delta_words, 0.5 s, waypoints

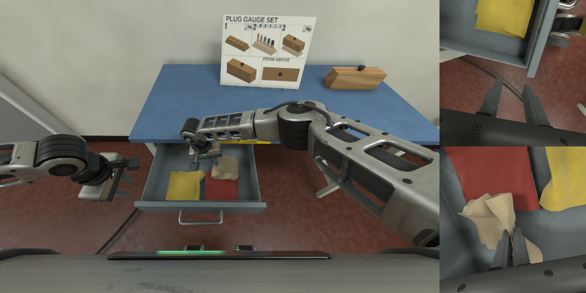R -22 534 299, 29 96 0, -96 29 1, 4. L -281 433 157, 0 100 7, -1 7 -100, 32. Base. Head 0 54. Camera 1321, 0 81 58, 100 0 0

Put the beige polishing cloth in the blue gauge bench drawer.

R left 29 down 25 tipright 4 close 3 L right 0 E499500
